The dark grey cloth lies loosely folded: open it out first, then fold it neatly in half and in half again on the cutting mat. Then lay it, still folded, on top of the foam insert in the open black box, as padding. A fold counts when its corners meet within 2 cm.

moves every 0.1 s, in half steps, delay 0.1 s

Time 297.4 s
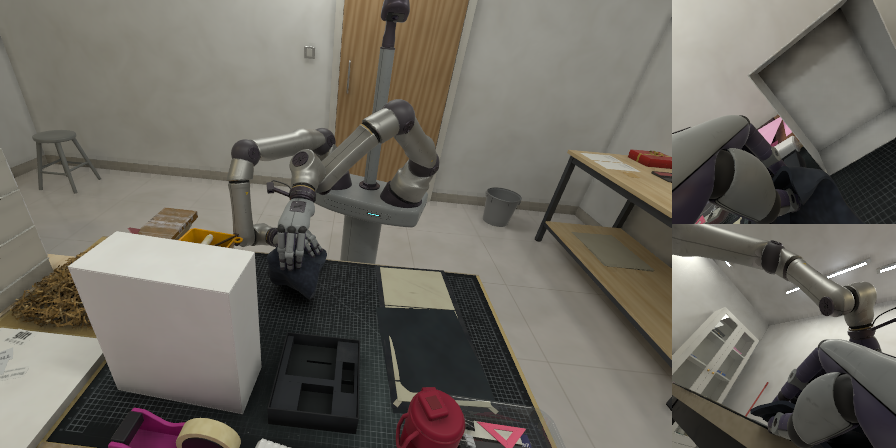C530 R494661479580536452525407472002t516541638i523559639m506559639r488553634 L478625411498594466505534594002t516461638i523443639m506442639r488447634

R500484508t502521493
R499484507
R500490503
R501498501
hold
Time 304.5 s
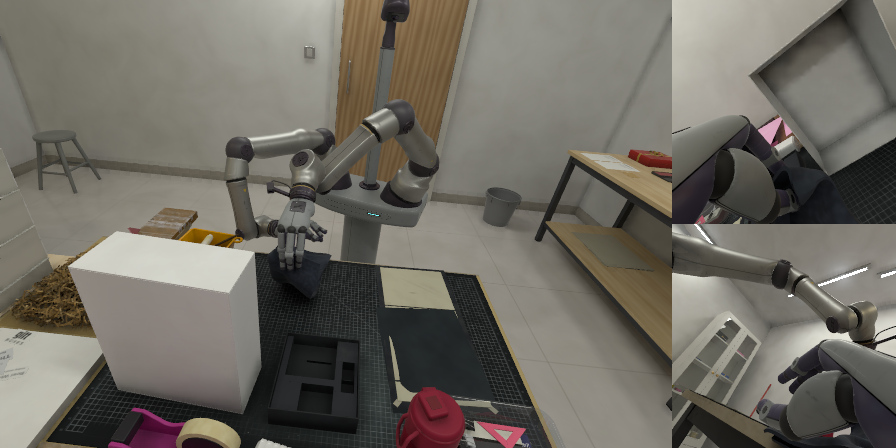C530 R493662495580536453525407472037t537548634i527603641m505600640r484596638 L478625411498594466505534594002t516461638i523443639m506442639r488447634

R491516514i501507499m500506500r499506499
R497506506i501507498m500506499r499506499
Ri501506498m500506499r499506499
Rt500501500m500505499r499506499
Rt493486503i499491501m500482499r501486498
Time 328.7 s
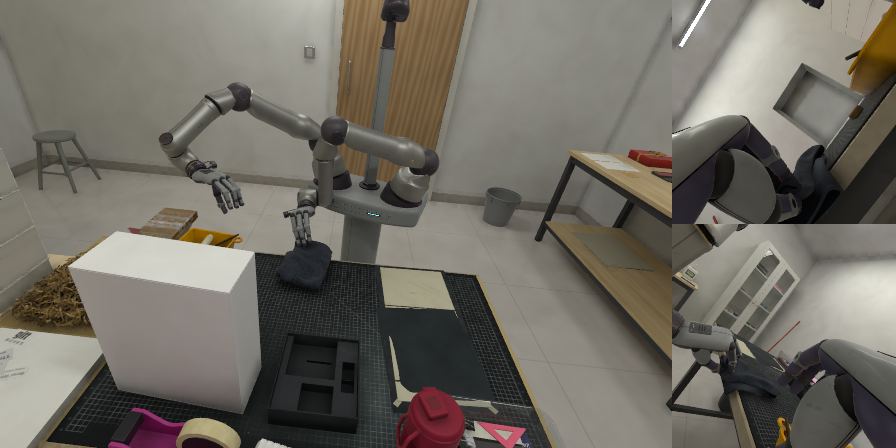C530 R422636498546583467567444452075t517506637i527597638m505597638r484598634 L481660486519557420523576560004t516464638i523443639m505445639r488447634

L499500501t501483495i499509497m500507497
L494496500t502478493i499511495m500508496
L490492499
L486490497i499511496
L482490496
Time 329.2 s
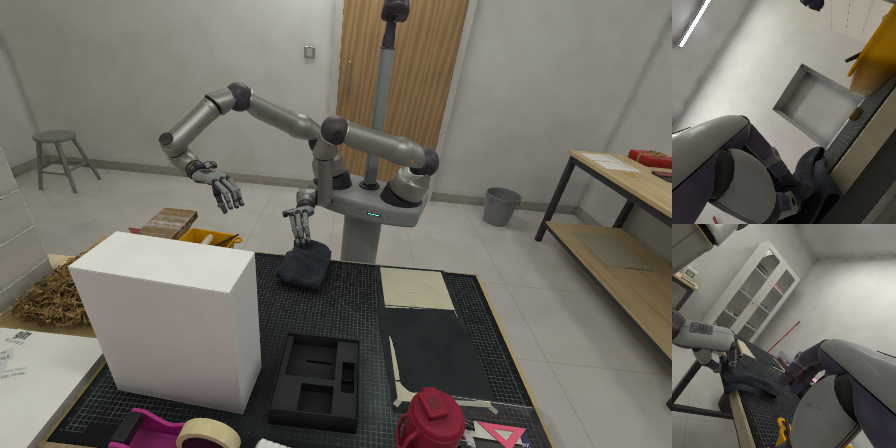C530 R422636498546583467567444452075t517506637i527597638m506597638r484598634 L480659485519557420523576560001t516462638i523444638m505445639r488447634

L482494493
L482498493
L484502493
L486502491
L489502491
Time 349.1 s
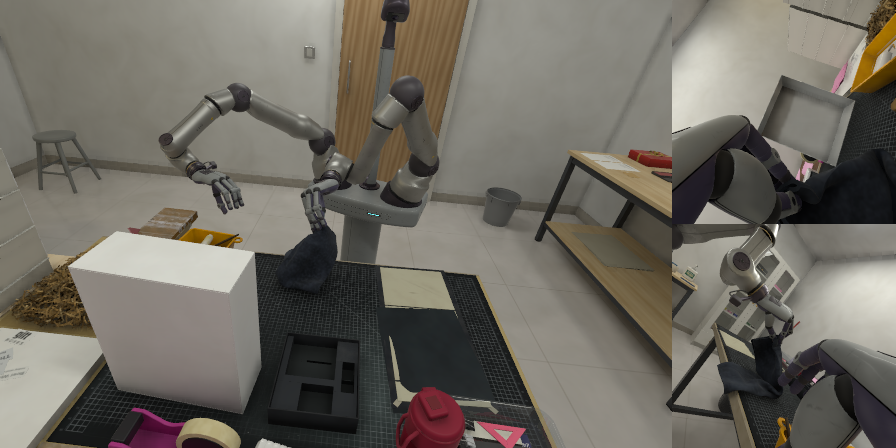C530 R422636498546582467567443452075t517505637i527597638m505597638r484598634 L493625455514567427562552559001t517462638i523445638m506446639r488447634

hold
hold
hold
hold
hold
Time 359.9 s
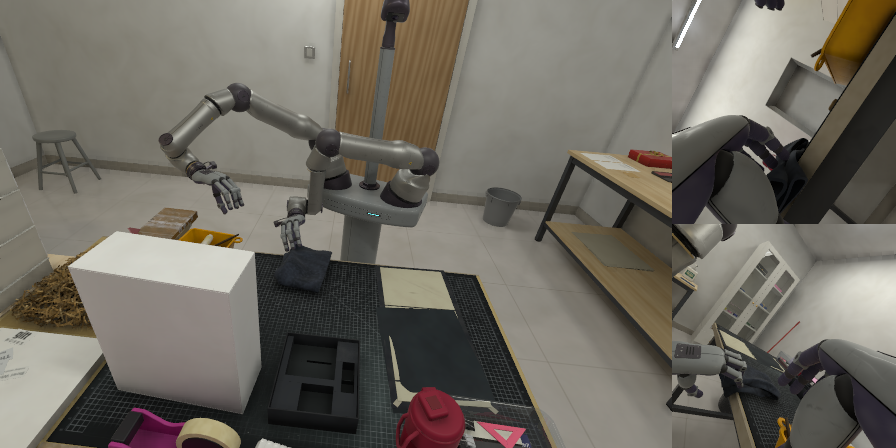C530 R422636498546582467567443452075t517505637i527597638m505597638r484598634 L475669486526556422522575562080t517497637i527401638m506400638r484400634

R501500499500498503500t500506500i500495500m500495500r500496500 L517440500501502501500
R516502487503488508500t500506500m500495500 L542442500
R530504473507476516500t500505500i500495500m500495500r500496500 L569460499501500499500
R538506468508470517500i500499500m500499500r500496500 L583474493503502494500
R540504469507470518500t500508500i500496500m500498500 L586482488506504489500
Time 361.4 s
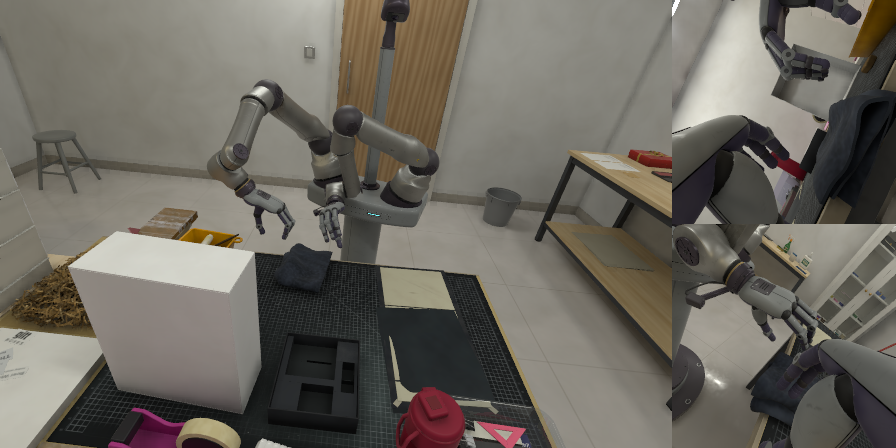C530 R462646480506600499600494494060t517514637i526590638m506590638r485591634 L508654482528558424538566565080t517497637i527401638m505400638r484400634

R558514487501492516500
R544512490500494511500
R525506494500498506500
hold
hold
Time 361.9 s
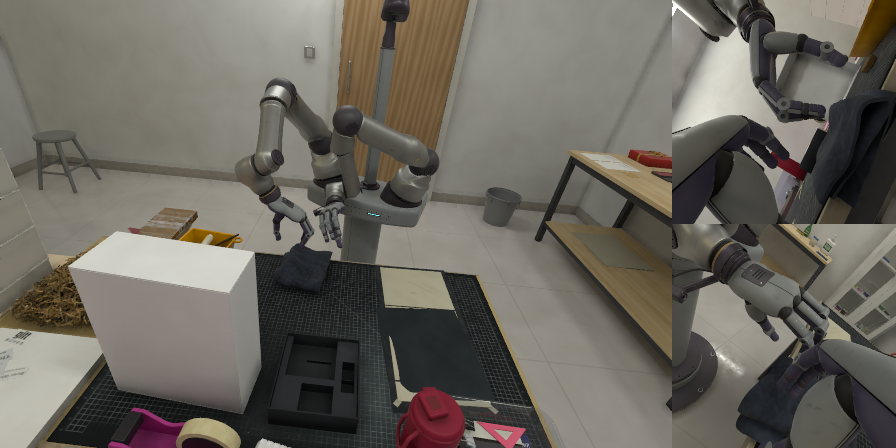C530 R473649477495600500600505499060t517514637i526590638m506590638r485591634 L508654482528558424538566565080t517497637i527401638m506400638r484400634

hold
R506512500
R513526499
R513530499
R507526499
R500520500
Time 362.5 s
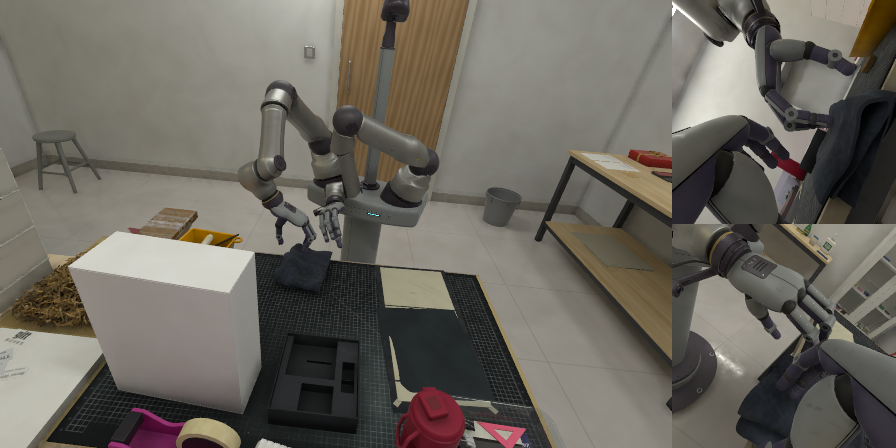C530 R475654477495600500600505499060t517514637i526590638m505590638r485591634 L508654482528558424538566565080t517497637i527401638m506400638r484400634

R494514500
R489508500
R484504501
R483502503
R483500503
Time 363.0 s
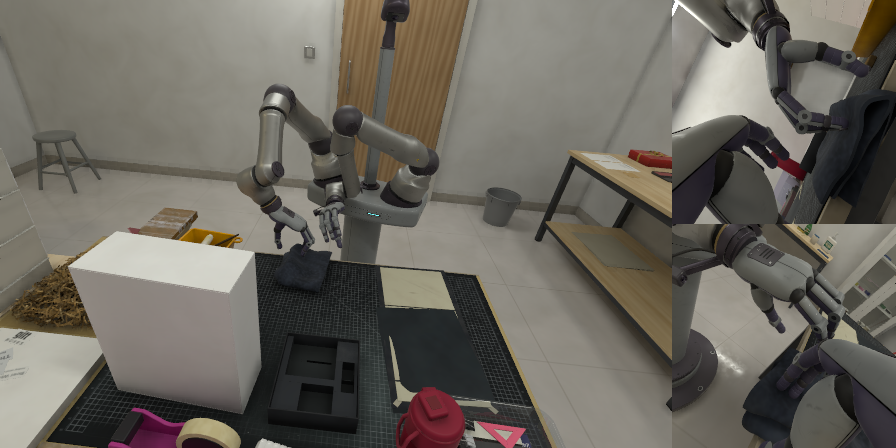C530 R474657477495600500600505499060t517514637i526590638m506590638r485591634 L508654482528558424538566565080t517497637i527401638m505400638r484400634

R480500503m500499500
R482500501
R490500501
hold
hold
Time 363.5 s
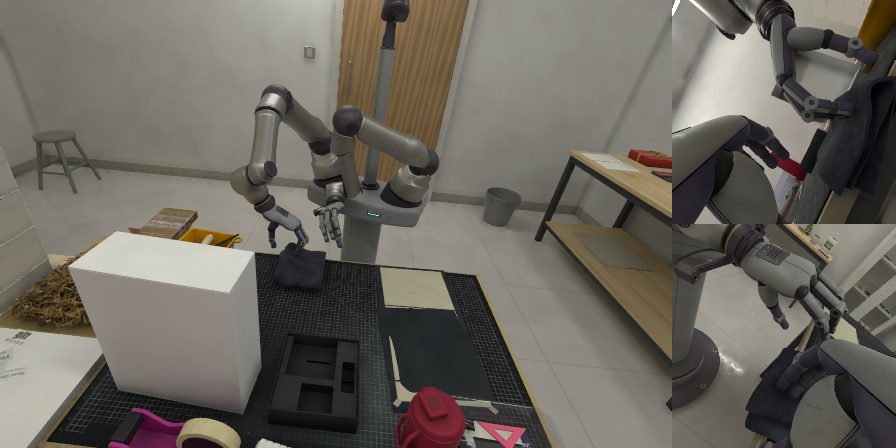C530 R469657478495600500600505499060t517514637i526590638m506590638r485591634 L508654482528558424538566565080t517497637i527401638m505400638r484400634

hold
R499488499
R500476497501500501500
R509470486501500507500
R520472472500498511500
R536480451500498514500
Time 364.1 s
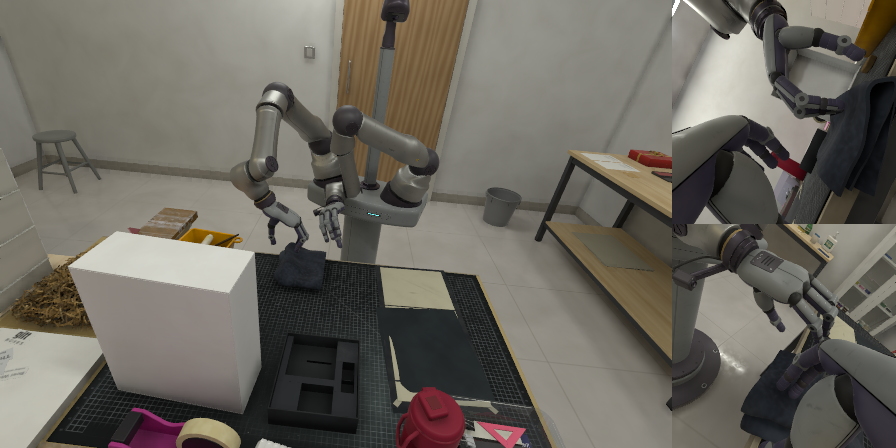C530 R470653477493600500600507499060t517514637i526590638m506590638r485591634 L508654482528558424538566565080t517497637i527401638m506400638r484400634

R545490432501500516500
R541504434500500514500
R530516448499500510500
R516522468
R506524486
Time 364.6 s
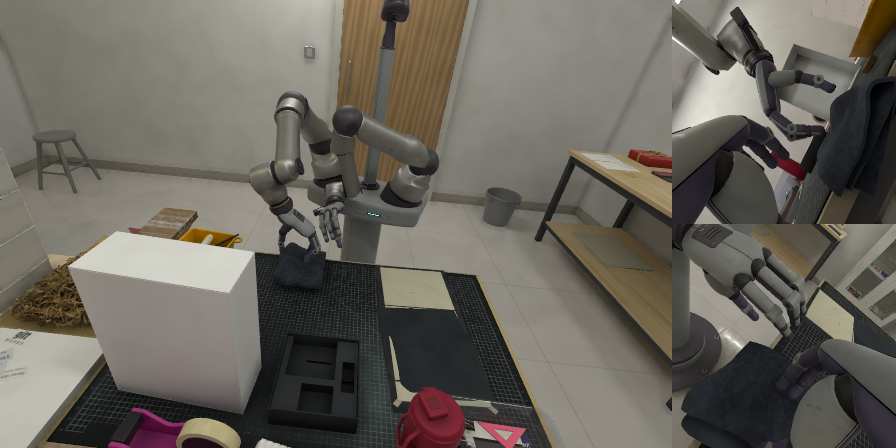C530 R480652460480598501598520499060t517514637i526590638m506590638r485591634 L508654482528558424538566565080t517497637i527401638m506400638r484400634

R500522494
R501516499500500500500
R499508501
Rm500501500
hold
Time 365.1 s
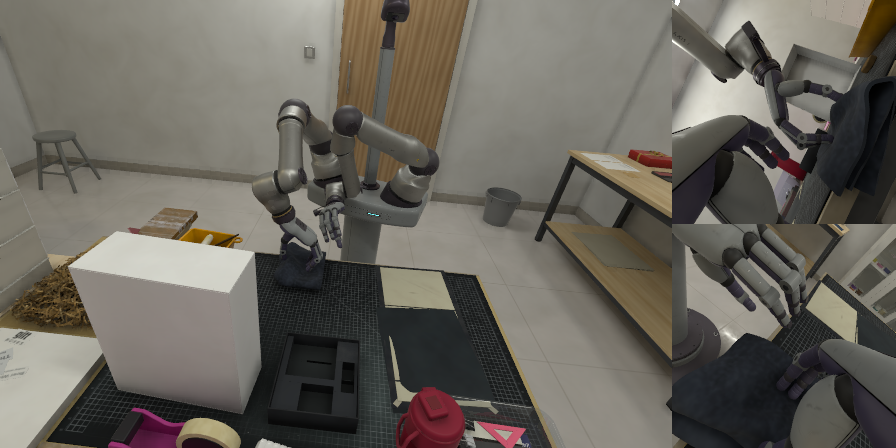C530 R480656459480598501598520499059t517514637i526589638m506589638r485591634 L508654482528558424538566565080t517497637i527401638m505400638r484400634

hold
R500502494
R499502490499500501500
R499502484
R499502482
R499502476
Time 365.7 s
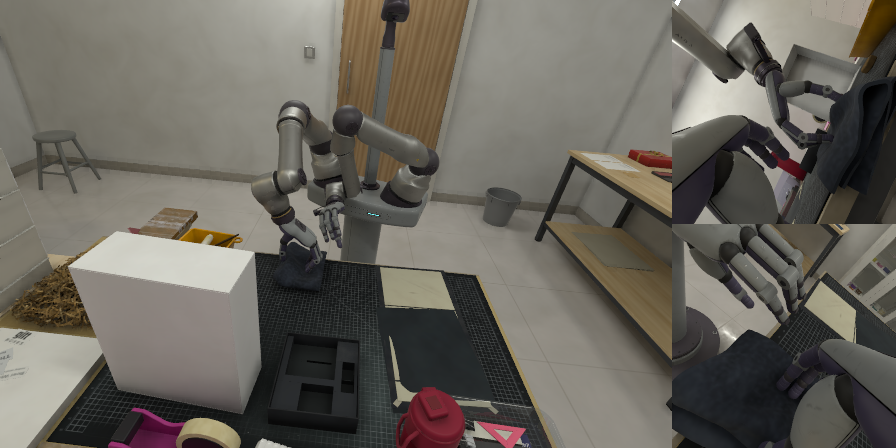C530 R480656458480598500598520499060t517514637i526590638m506590638r485590634 L508654482528558424538566565080t517497637i527401638m506400638r484400634

R499500473
R499502473
R497502475
R497502475
R497502475
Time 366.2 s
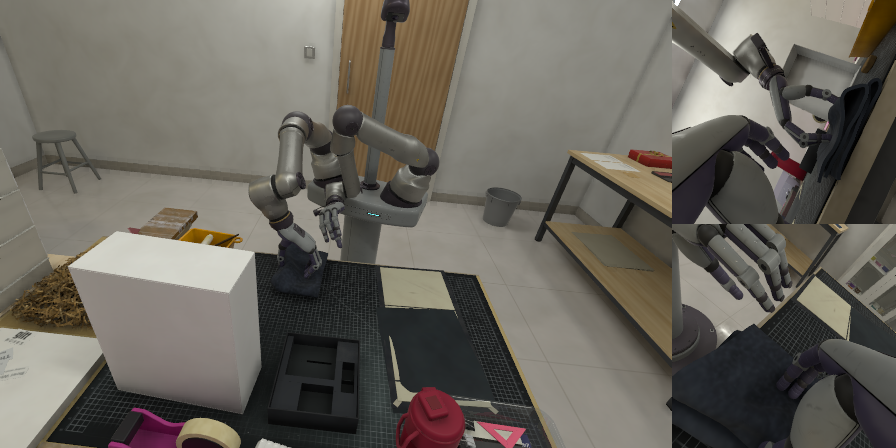C530 R479656451480598500598520499060t517514637i526590638m506590638r485590634 L508654482528558424538566565080t517497637i527401638m506400638r484400634

R499502476
R500502480
R500502489
hold
hold
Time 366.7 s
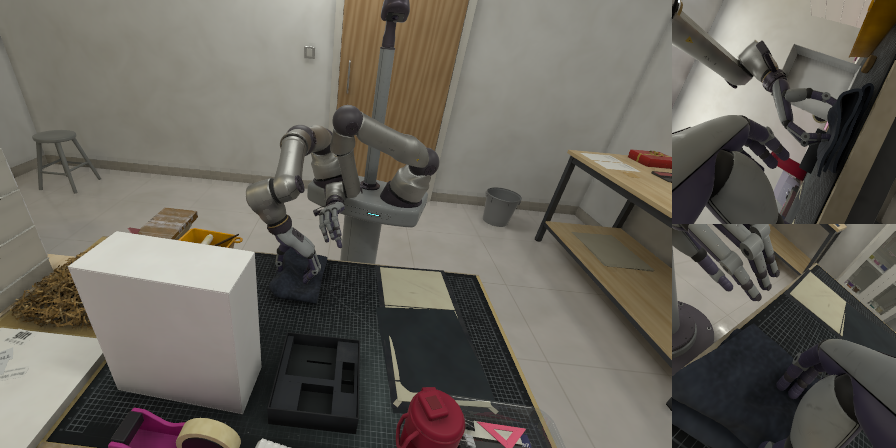C530 R479657446480598500598520499060t517514637i526590638m505590638r485590634 L508654482528558424538566565080t517497637i527401638m505400638r484400634

hold
R499488499501502501500t500501500i500499500r500495500
R499476501t500507500i500496500m500498500r501494500
R494472511500502497500t500514499i499492500m500496500
R487474527499500490500t501517498i499491499m500494499r500497499
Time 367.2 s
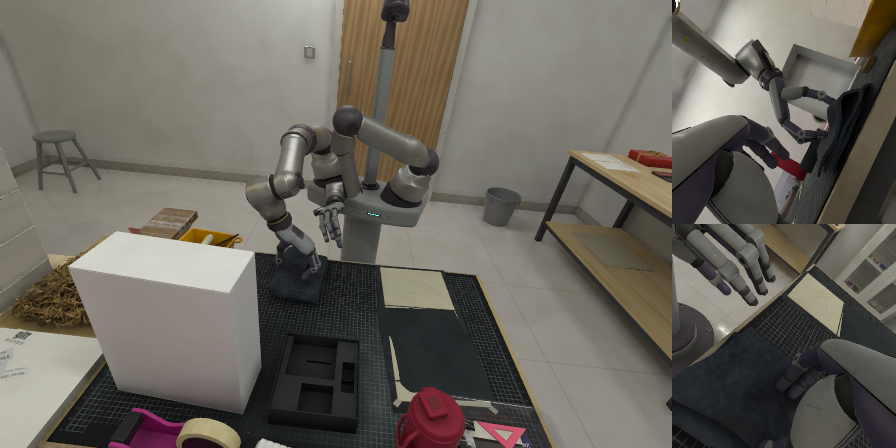C530 R479653446480598501598520499055t517517637i526587638m506589638r485586634 L508654482528558424538566565080t517497637i527401638m506400638r484400634

R479482547499500482500t500496500i500501500m500499500r500502499
R473494561500500475500r500503500
R483500542501500482500
hold
hold
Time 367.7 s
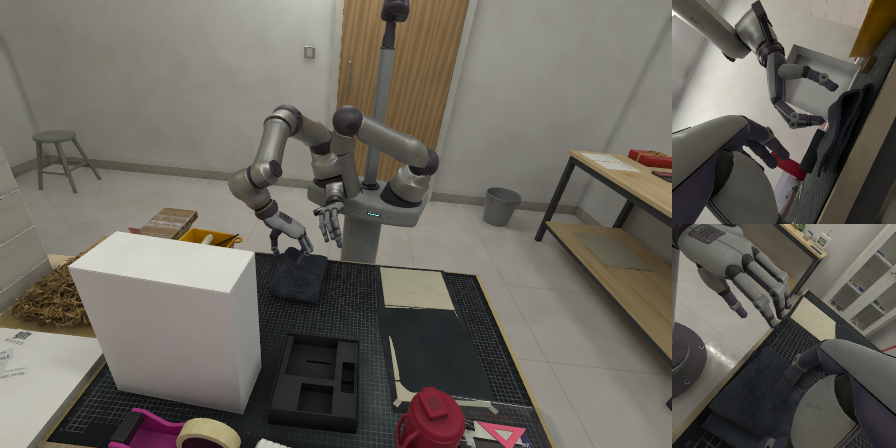C530 R475650457495600500600505498053t517517636i526586638m505587638r485587634 L508654482528558424538566565080t517497637i527401638m506400638r484400634

R499500499500500500500
hold
R500500500
R496506516500500492500
R490512535500498480500
R490520541499500476500
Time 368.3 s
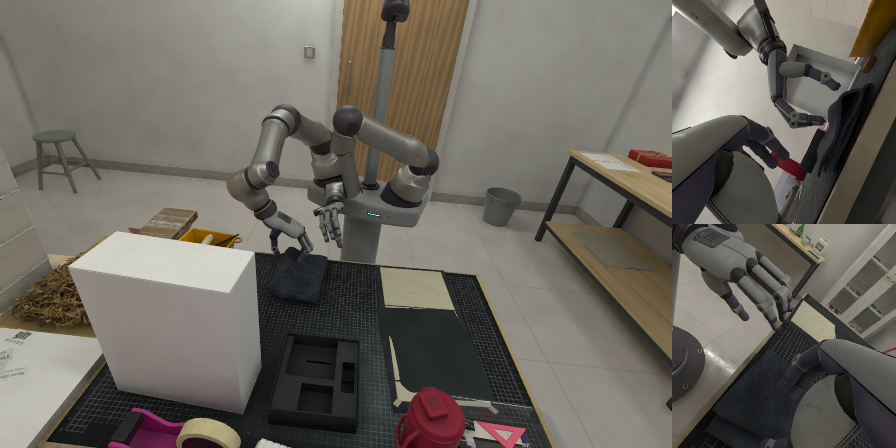C530 R474651459500600500600500499054t517516636i526586638m506587638r485587634 L508654482528558424538566565080t517497637i527401638m505400638r484400634

R496526535499500479500
R494526523499500484500
R496522510501500490500
R500518503501500496500
R500514500
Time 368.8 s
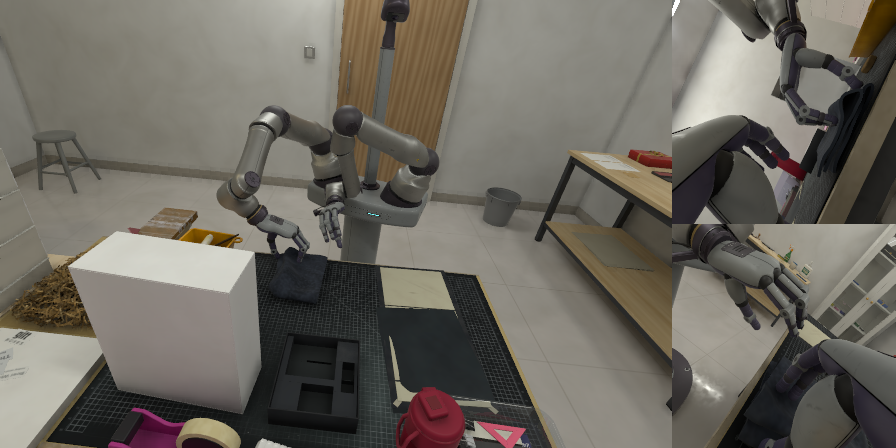C530 R473657466515599500599485499054t517516636i526586638m505587638r485587634 L508654482528558424538566565080t517497637i527401638m506400638r484400634

R500508500
hold
hold
R497500500499500499500t500502500i500499500m500499500r500499500
R497500500500500497500t500506500i500495500m500495500r500495500
R494500500500500497500
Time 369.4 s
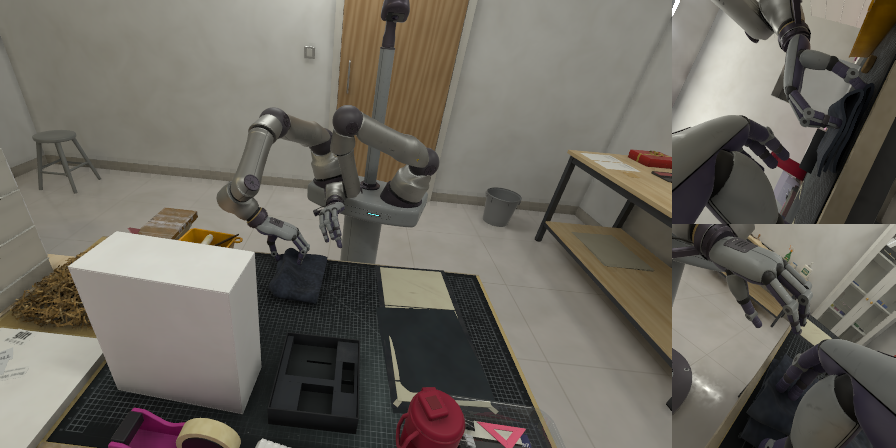C530 R473659466515599499599485499054t517516636i526587638m505587638r485587634 L508654482528558424538566565080t517497637i527401638m505400638r484400634

R493502501500500497500i500495500m500495500r500495500
R490502501501500496500t500503500i500495500m500495500r500496500
R492500500501500496500i500498500m500499500r500495500
R496500499500500497500t500509499i500495499m500498499r500495500
Rt501515497i499491498m500496498r500496500
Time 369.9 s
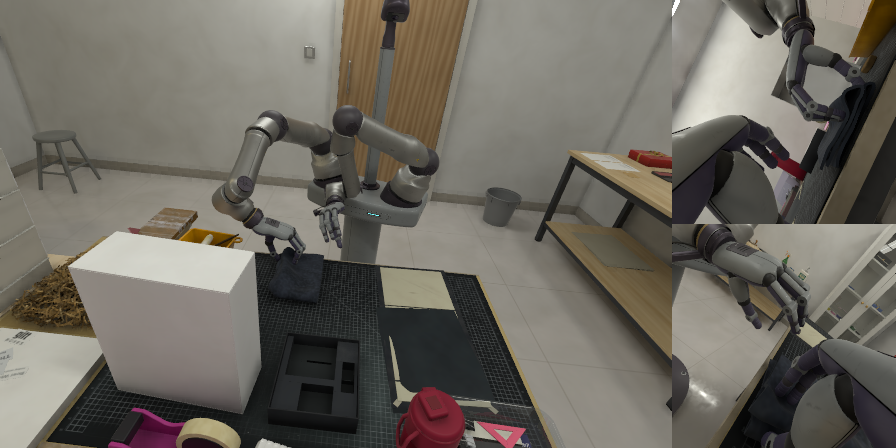C530 R471659466519598500598481499041t517523637i525580638m506580638r486580634 L508654482528558424538566565080t517497637i527401638m506400638r484400634

R500502500t501514497m500495499r500497500
Rt501509498i499493499m500495499r500497500
Rt500501500i500498500m500497500r500497500
Rt499497502r500497500
Rt499495502i500501501m500499501r500497500
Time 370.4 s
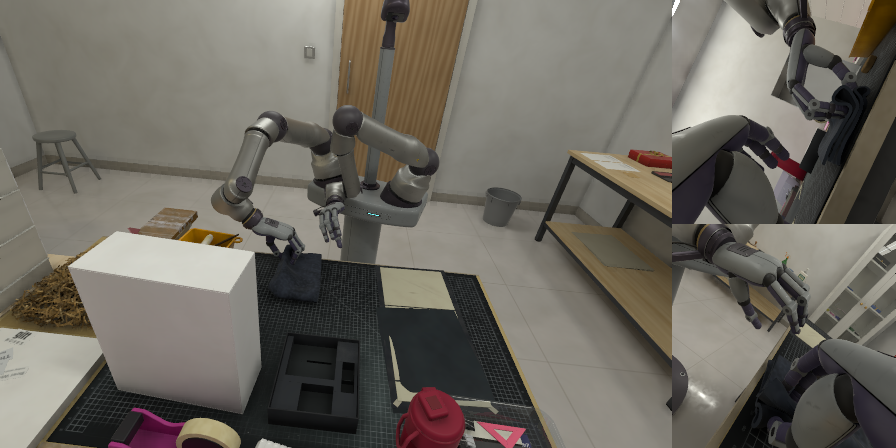C530 R471659466519598500598481499021t518537634i524572637m505575636r486574634 L508654482528558424538566565080t517497637i527401638m505400638r484400634

R500500500r500497500
Rt500497501m500499501r500497500
Rm500498500
R497500500t500497500i500502500m500500501r500501500
R492498503499500501500t500492501i501508501m500506500r499509500
R490498504t500486501i501513501m500511500r499511500
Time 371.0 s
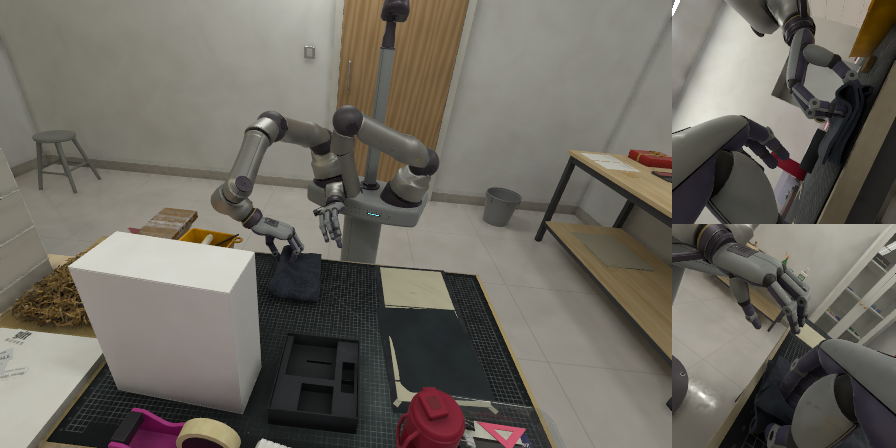C530 R471659466519598500598481499028t517530636i524573637m505575638r486571634 L508654482528558424538566565080t517497637i527401638m506400638r484400634

R493498501500500503500t500486500i501513500m500511499r499515500
R494500500t500491500i501510500
R494500500501500504500i500504500m500503500
R494500500500500506500
R496498499500500506500i500499500
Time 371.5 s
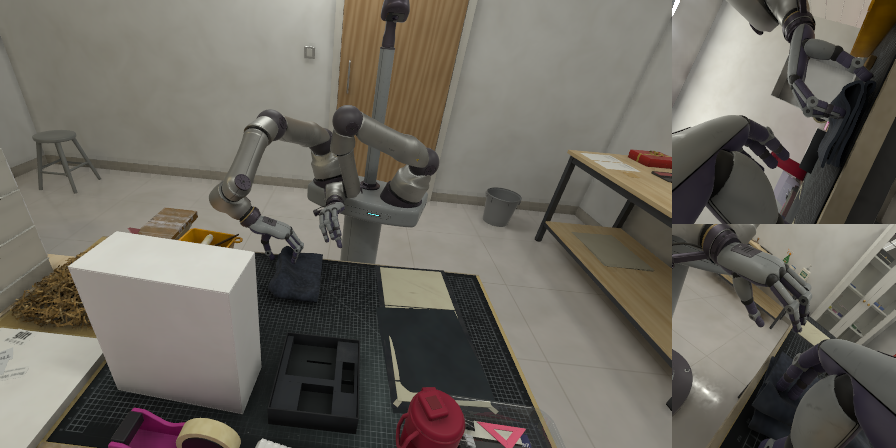C530 R469658466516599500599484499056t517515637i526588638m505588638r485587634 L508654482528558424538566565080t517497637i527401638m505400638r484400634

R496498499500500506500
R497498500500500506500
R496496501500500506500
R497490500500500506500
R500482500500500506500
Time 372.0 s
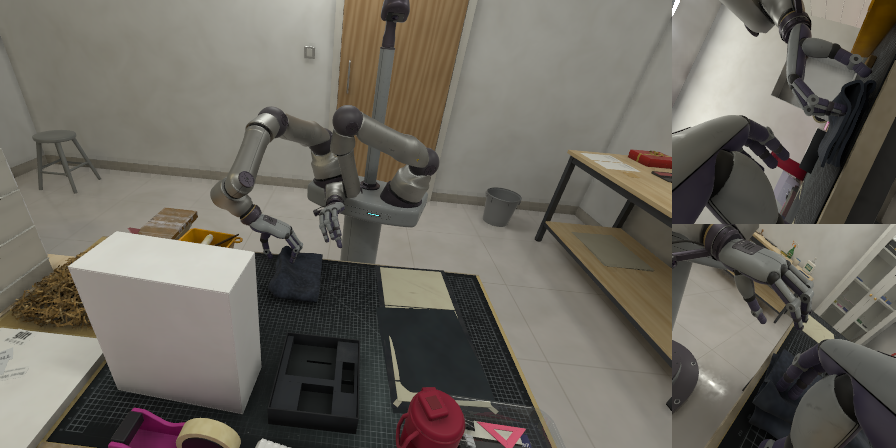C530 R467658466511599500599489499056t517515637i526588638m506588638r485587634 L508654482528558424538566565080t517497637i527401638m505400638r484400634

R500476500500500506500
R500470500500500506500
R503468500501500507500
R503476500
R500488500500500503500
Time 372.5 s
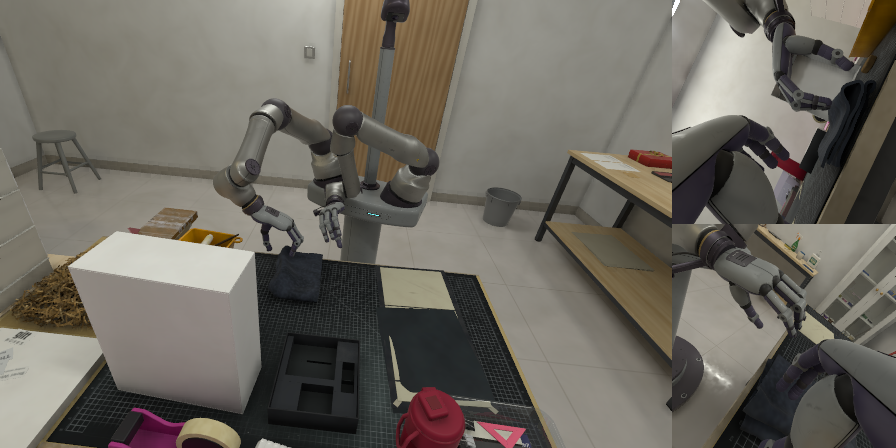C530 R468650466505600500600495499056t517515637i526588638m506588638r485588634 L508654482528558424538566565080t517497637i527401638m506400638r484400634

hold
hold
L499502501
R506502500501500504500 L490516507500496500500
R508502500500498508500 L480532514500494500500
R510506499499498510500 L474540514
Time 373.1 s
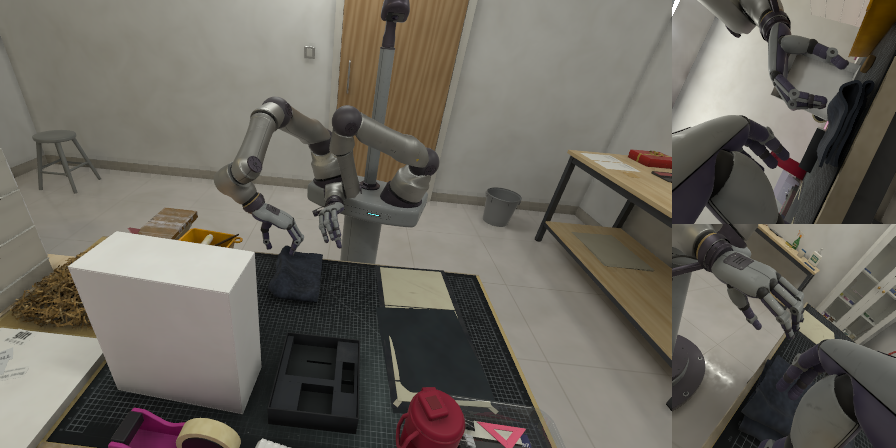C530 R468650466503600500600497499056t517515637i526588638m505588638r485588634 L507655483529558424537566565080t517497637i527401638m505400638r484400634

R508510500500500508500 L476542510
R508512500501500507500 L482538504
R506514500500500506500 L490526501500500500500
L497510500
hold
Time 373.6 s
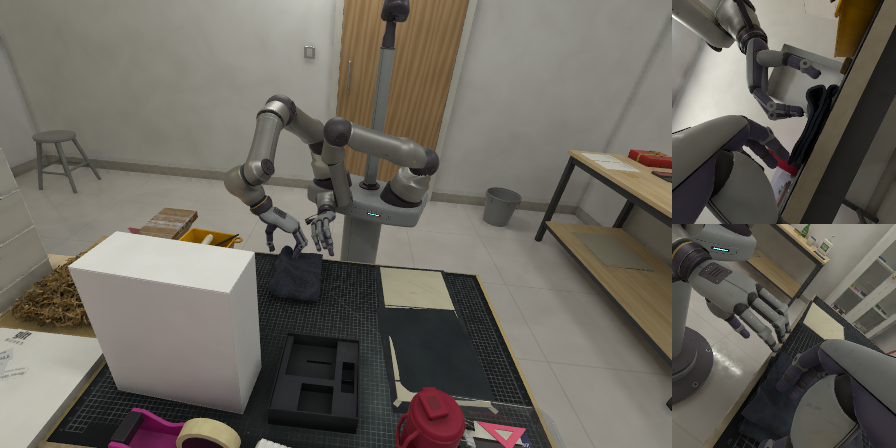C530 R470653466496600500600504499056t517515637i526588638m506588638r485588634 L502665485531558425536566566080t517497637i527401638m505400638r484400634

R500500500
L500500500
L500500500501502499500
R500502500501502501500 L503498500510508499500
R500504500 L506496497517514500500
R500506500 L506498494521518499500
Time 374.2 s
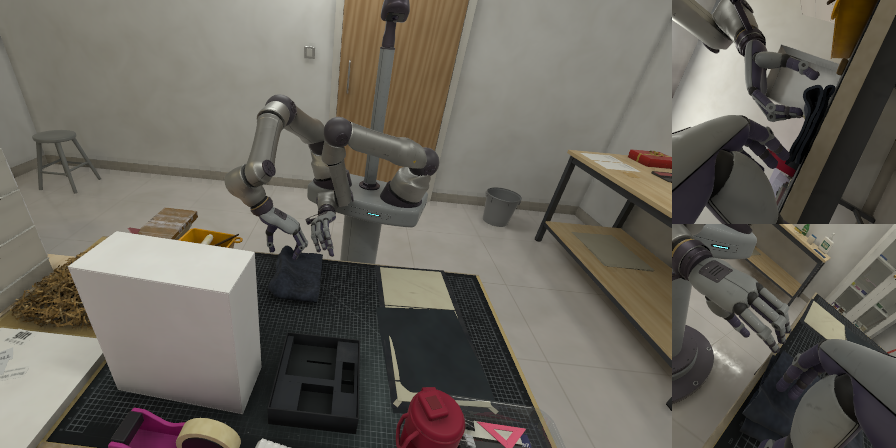C530 R470653466495600500600505499056t517515637i526588638m505588638r485588634 L502665485529560426538564567080t517497637i527401638m505400638r484400634

R499508499 L504504496521520499500
R500510500 L503508497
R500510500 L501512496503504500500
R500508500 L499514496
R500508500 L500510497
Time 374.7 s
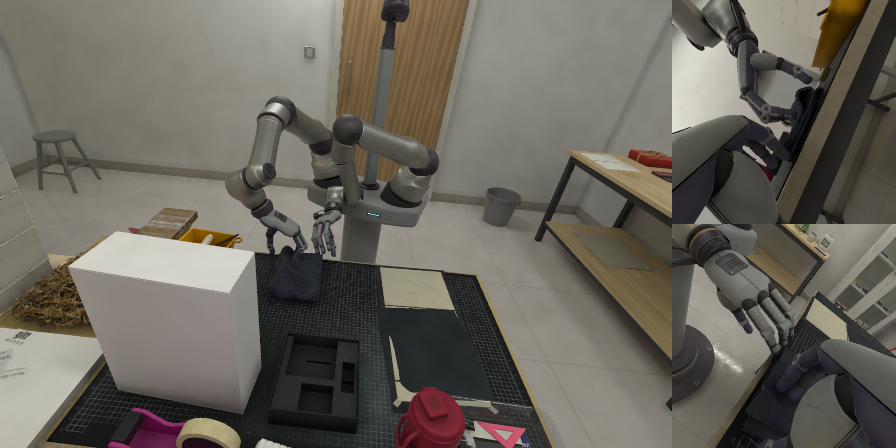C530 R470655466495600500600505499056t517515637i526588638m506588638r485588634 L502667484521569431547555569080t517497637i527401638m506400638r484400634

L500506500
R500502500 L500502500
hold
hold
hold
L500502497501500501500
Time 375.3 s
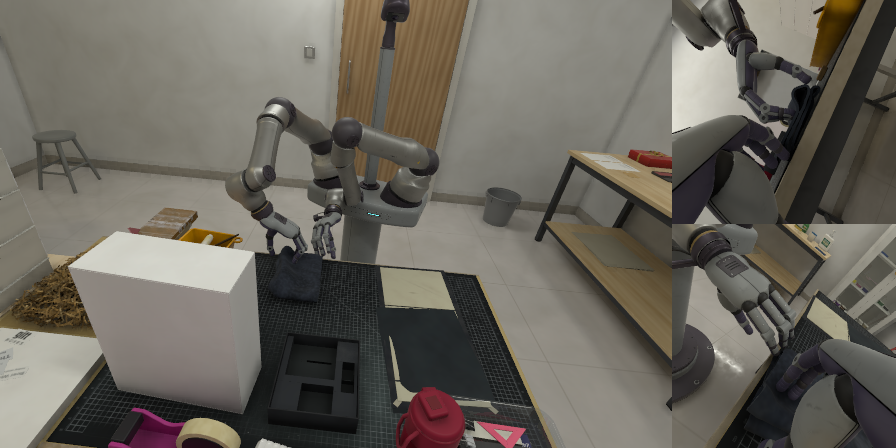C530 R470656466495600500600505499056t517515637i526588638m505588638r485588634 L502669484521569431547555569080t517497637i527401638m506400638r484400634

R497500500
R493500501 L500500500
R489500503
R489498503
R490500504
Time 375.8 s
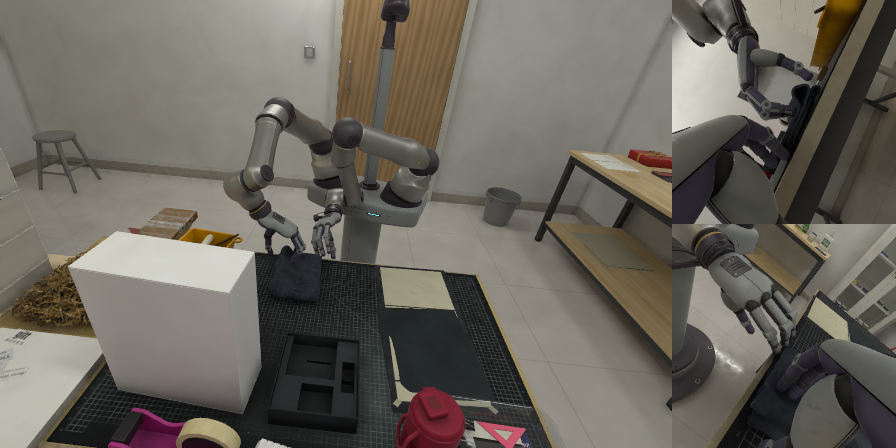C530 R468656467495600500600505499056t517515637i526588638m506588638r485588634 L502669484520570431546555570080t517497637i527401638m505400638r484400634

R492500503
hold
hold
hold
R499504501
R499508501497498500500
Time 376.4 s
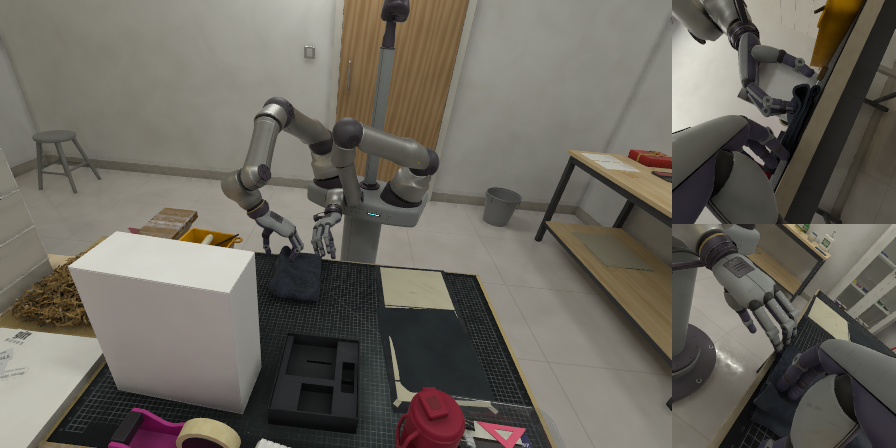C530 R467656467495600500600505499056t517515637i526588638m505588638r485588634 L502669484520570431546555570080t517497637i527401638m505400638r484400634

R496506501
R492502503500500500500 Li500500501
R489500503
R489500503
hold
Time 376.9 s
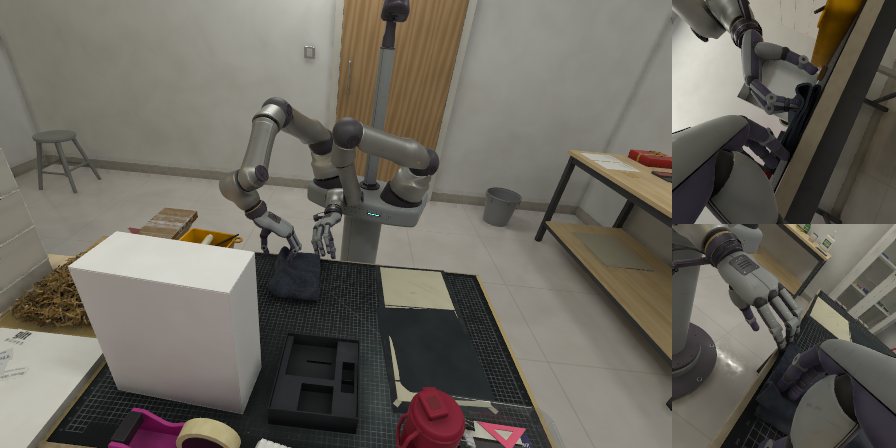C530 R465657468495600500600505499056t517515637i526588638m506588638r485588634 L502669484520570431546555570080t517497637i527401639m506400638r484400634

hold
Li500500499
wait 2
R499494501
R497486500 L500500500500500497500
R501478499500500503500 L500496503
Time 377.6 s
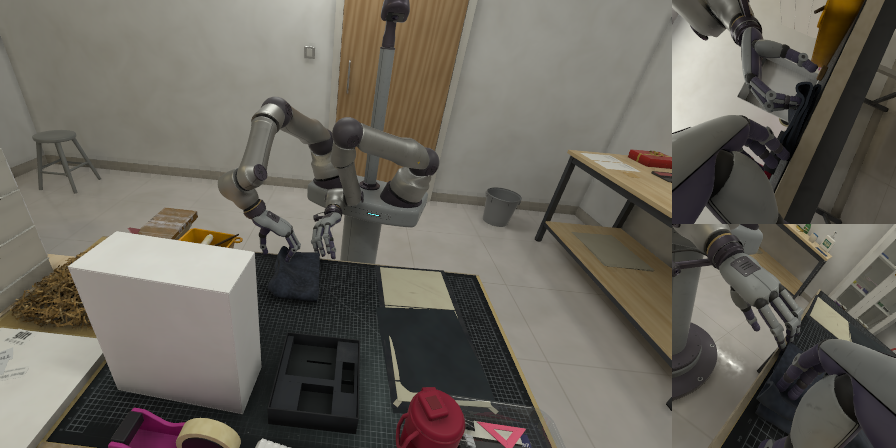C530 R464656468495600500600505499056t517515637i526588638m506588638r485588634 L502669484520570431547555570080t517497637i527401638m506400638r484400634

R509470494501500504500 L500488506
R520468486501500507500 L503480508
R528470472501500510500 L503474511
R537480458500500511500 L503468511496496501500
R538494451500500511500 L501462507493494501500
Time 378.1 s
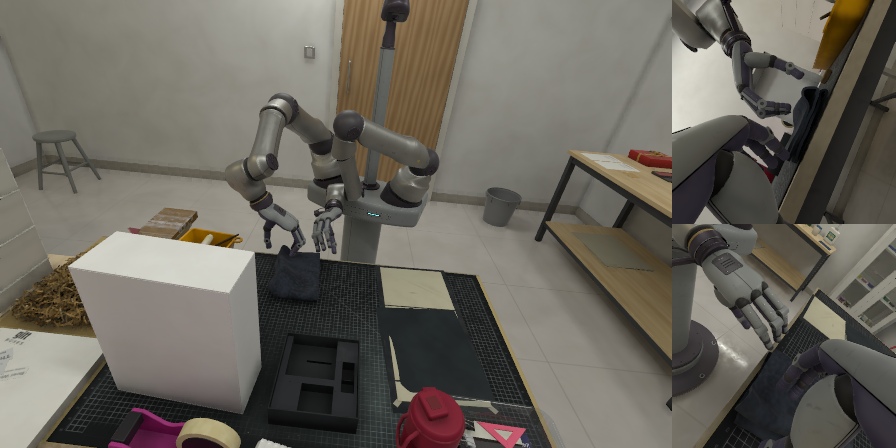C530 R469648463489599500599511499056t517515637i526588638m505588638r485588634 L503664486521569431547555569080t517497637i527401638m505400638r484400634

R536506448500500511500 L497462506489494503500
R528512449500500511500 L493466501486492503500
R519514462 L489474500486492503500
R513514473 L489482500487494504500
R506510486499500501500 L494490500
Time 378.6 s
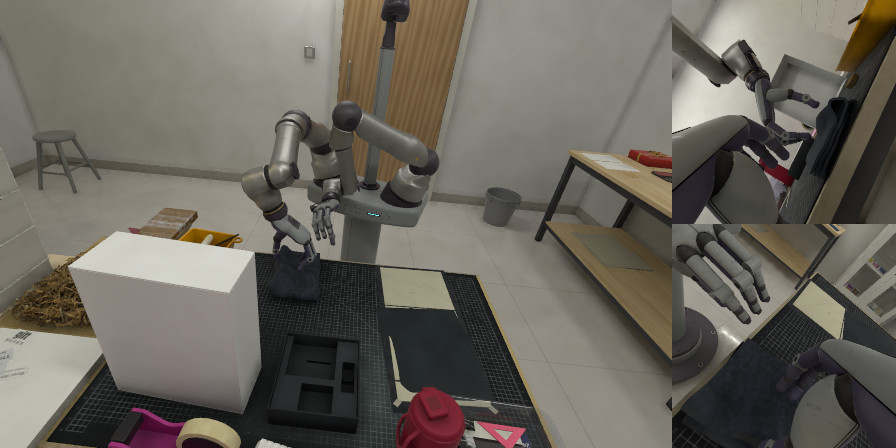C530 R476650451481598501598519499056t517515637i526588638m506588638r485588634 L501655486524562425540564566080t517497637i527401638m506400638r484400634

hold
L500500500
hold
L501500499
R499506507 L516500490499496499500
R497514514 L530502485497492497500
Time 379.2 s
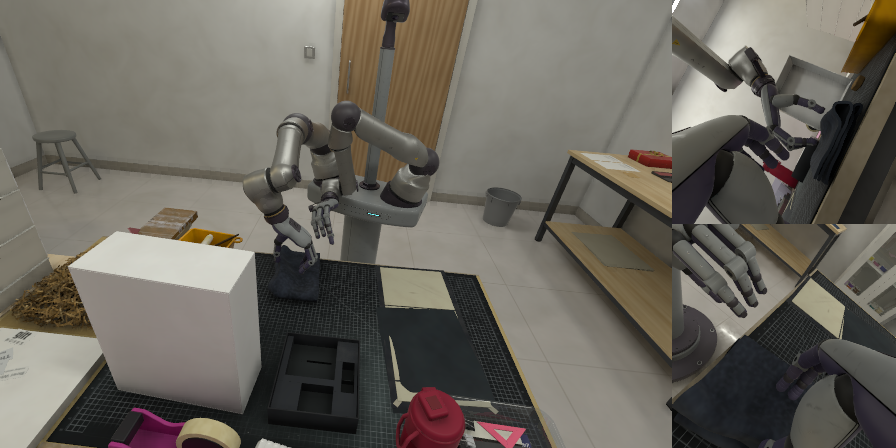C530 R476651450480598500598520499056t517515637i526588638m506588638r485588634 L501654486524561424540565565080t517497637i527401638m506400638r484400634

R497518514 L531502483496492496500
R497518511 L526500486
R499516507 L517502492499496499500
R500512503
R500508503 L500500500
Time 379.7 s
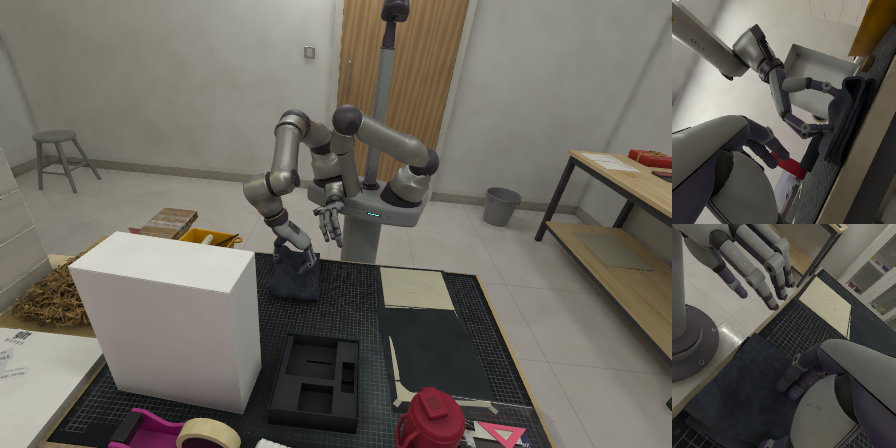C530 R476655453480598500598520499056t517515637i526588638m506588638r485588634 L508654483529558424538566565080t517497637i527401638m506400638r484400634

R501504504
R501502507
R501500513
R501500518500500500500
R501502521
